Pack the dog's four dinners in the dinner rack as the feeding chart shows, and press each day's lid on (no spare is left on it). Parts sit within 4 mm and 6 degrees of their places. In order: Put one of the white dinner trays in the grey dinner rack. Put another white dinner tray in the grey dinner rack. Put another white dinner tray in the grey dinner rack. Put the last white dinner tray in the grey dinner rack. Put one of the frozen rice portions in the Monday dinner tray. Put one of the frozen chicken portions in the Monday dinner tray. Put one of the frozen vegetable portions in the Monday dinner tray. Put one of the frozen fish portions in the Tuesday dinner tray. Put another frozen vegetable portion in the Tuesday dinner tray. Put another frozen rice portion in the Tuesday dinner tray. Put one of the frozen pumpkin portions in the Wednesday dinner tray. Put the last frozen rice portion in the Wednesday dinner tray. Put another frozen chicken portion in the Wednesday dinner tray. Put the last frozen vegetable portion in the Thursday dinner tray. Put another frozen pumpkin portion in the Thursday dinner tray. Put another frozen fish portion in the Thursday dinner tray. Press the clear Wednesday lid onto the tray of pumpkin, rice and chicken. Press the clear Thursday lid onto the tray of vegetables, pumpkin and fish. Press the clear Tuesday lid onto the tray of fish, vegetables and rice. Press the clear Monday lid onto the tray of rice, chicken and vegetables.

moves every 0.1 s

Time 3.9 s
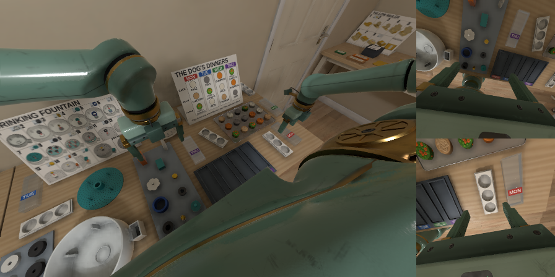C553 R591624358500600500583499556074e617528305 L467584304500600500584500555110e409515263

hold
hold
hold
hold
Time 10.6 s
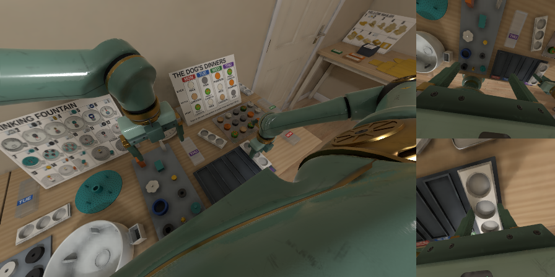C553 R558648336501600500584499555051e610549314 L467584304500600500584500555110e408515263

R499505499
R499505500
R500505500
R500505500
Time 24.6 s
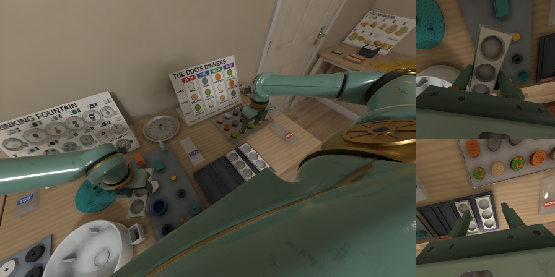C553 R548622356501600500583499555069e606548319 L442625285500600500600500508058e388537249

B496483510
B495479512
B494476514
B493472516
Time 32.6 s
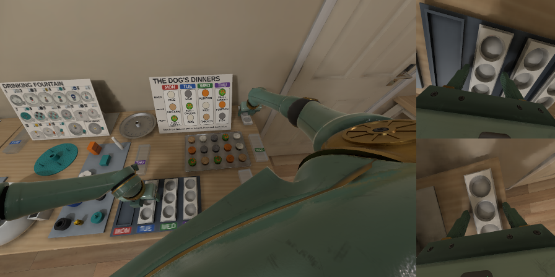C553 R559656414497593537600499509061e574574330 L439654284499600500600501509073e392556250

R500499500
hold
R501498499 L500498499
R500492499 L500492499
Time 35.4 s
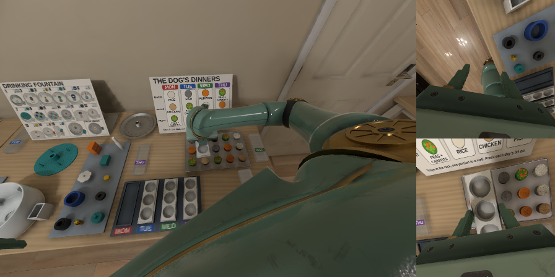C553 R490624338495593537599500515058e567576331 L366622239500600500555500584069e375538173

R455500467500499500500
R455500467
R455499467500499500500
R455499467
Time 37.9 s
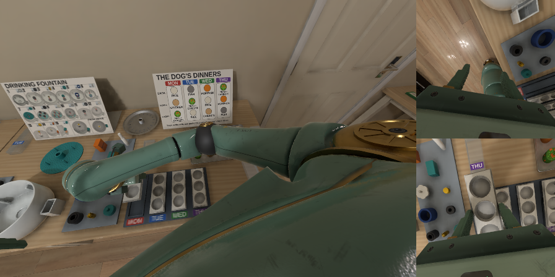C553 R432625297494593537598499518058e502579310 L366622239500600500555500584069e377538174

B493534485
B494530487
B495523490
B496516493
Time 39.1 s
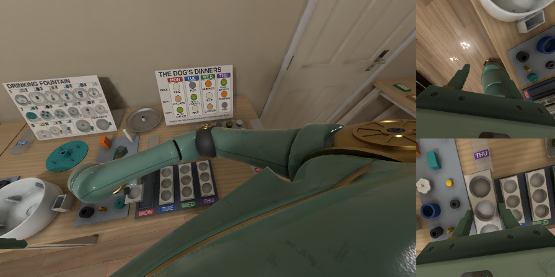C553 R432630296494593537598499518058e501581308 L366622239500600500555500584069e375538173

R501535499
R501538499
R501536499
R501527500
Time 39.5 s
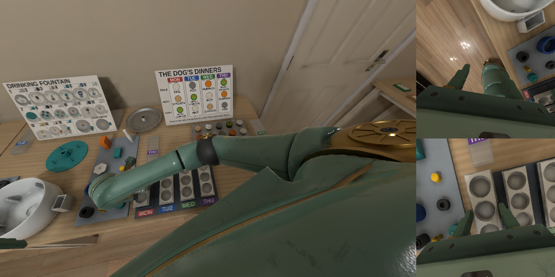C553 R432646296494593537598499518058e502586304 L366622239500600500555500584069e375538173

R501516500
R501507499
hold
hold
hold
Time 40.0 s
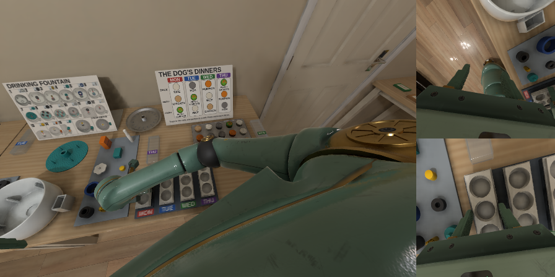C553 R433649296494593537598499518058e503587302 L366622239500600500555500584069e375538173

R500501500
R500503500
R500505500
R500505500499500499500
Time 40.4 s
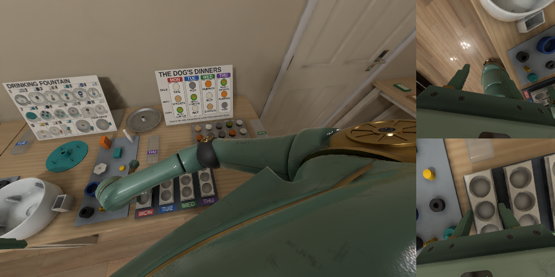C553 R432651296494593537598499518058e503587302 L366622239500600500555500584069e375538173

R500505499
R501505499500500500500
R501506500
R501506500
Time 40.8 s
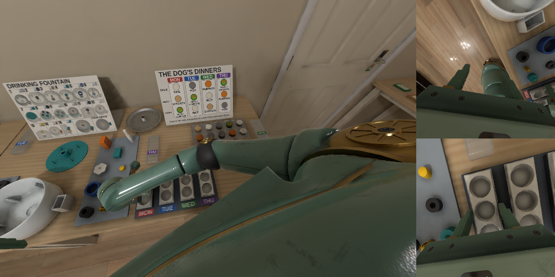C553 R432653296494593536598499518058e502588301 L366622239500600500555500584069e375538173

R500506500
hold
R500500500
hold
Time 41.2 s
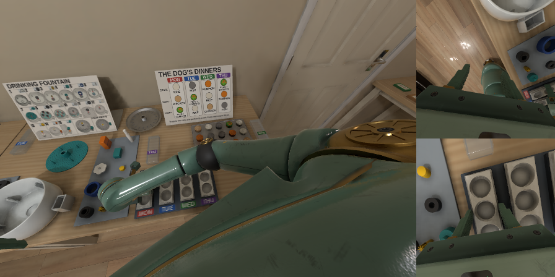C553 R432653296494593537598499518058e502588301 L366622239500600500555500584069e375538173

hold
hold
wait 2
R500496500
R500493501
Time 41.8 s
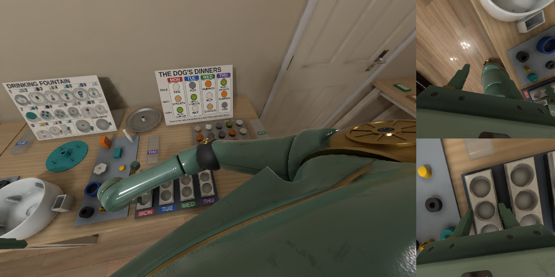C553 R433653296494593537598499518058e503588301 L366622239500600500555500584069e375538173

R499492502502500501500
R499495503504499501500
hold
R500499500501500500500
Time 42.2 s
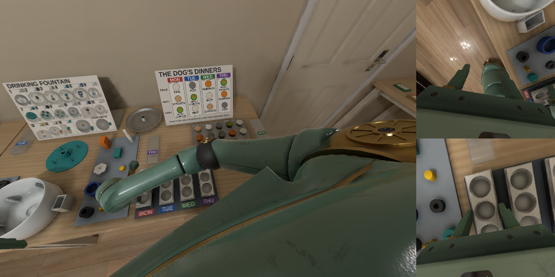C553 R432650297493591540598499519058e503588301 L366622239500600500555500584069e375538173

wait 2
R501500500
R502501501501501500500
R502503502
R501505502
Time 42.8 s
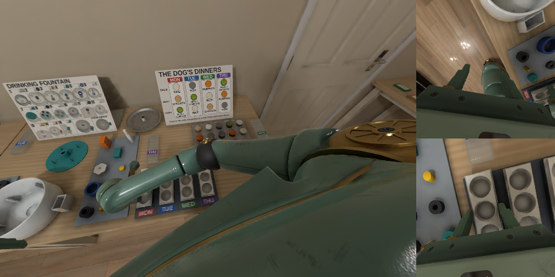C553 R433651297494591541598499518058e503588301 L366622239500600500555500584069e375538173

R501505501
R501505500
R501506500
R501506500499501500500
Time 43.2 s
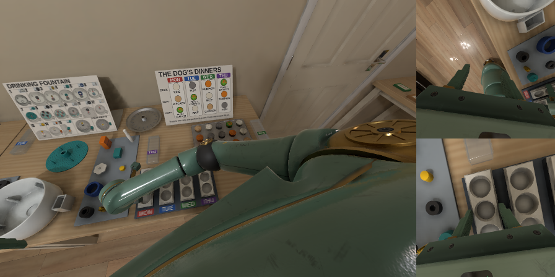C553 R433653298493591542598499518058e503588300 L366622239500600500555500584069e375538173

R500500500500500500500
hold
hold
R501500500
hold
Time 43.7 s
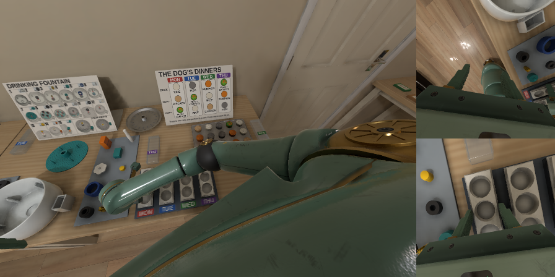C553 R433653297493591542598499518058e503589300 L366622239500600500555500584069e375538173

hold
R500496500499501500500
R500493500
R500494501
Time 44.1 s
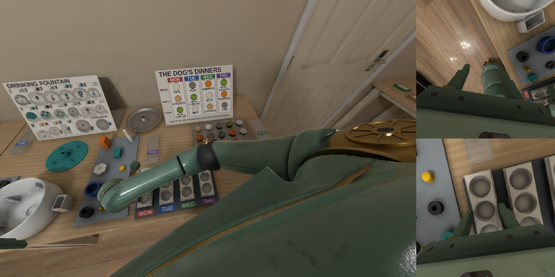C553 R433652297494591541598499517058e503588301 L366622239500600500555500584069e375538173

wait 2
R500499499
hold
R501501499499500500500
R501503499498500499500
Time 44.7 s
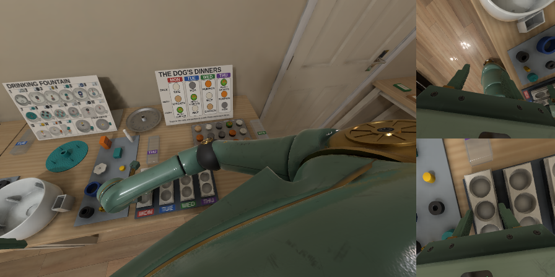C553 R433651297494591540598499517058e503588301 L366622239500600500555500584069e375538173

R501504499
R501505499
R501505500
R501504501
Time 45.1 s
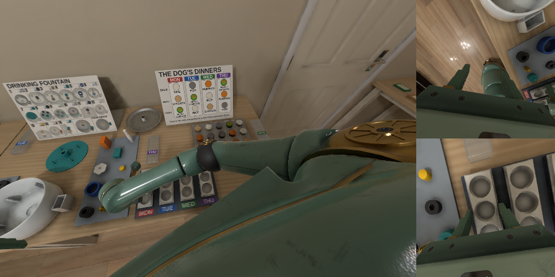C553 R433653297494592540598499518058e503589300 L366622239500600500555500584069e375538173

R501503501
hold
R501501501501500500500
hold
R500500500500500500500
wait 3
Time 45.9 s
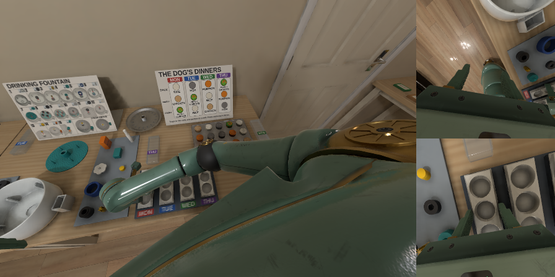C553 R433654297494592539598499518058e503589300 L366622239500600500555500584069e375538173

R500500500500500500514
R500500500500500500511
R501499500
R501493500501500500500
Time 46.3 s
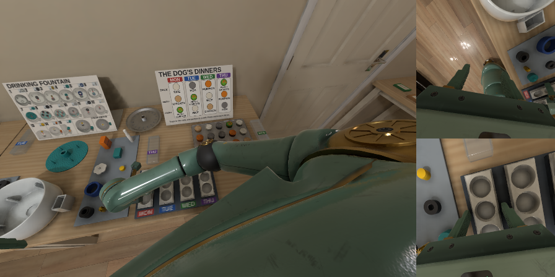C553 R433654297494592539598499518069e503589300 L366622239500600500555500584069e375538173

R501486501501500500484
R504478506499501500500
R510473513498503500500
R519478524497505499500
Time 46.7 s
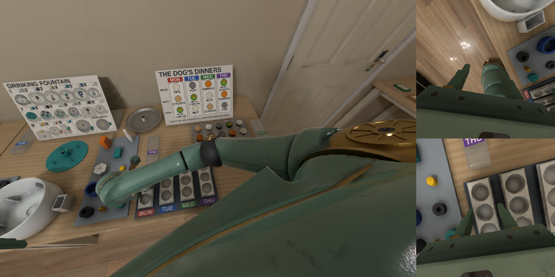C553 R435645300494592538599499516053e506588305 L366622239500600500555500584069e375538173

R528488534495507499500e526497528
R532495540494507499500e531496530
R533497541494507499500
R533498542495507499500
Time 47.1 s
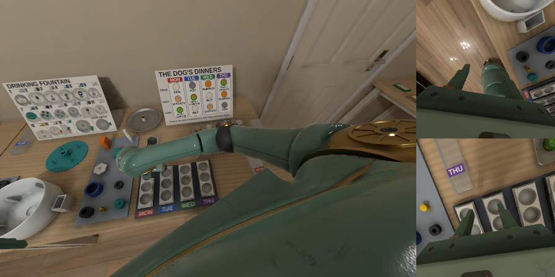C553 R445642313498595532600499508053e518587316 L366622239500600500555500584069e375538173

R533499542495508499500
R533500542494508500500
R533500541494507500500
R533500541495507500500
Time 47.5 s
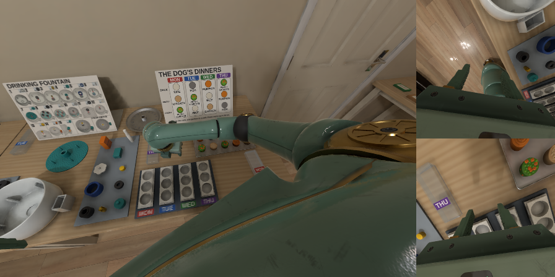C553 R461642334502597523600499496053e532585325 L366622239500600500555500584069e375538173

R532501541495507500500
R533501540494507501500
R533501540494508501500
R533502540495508501500
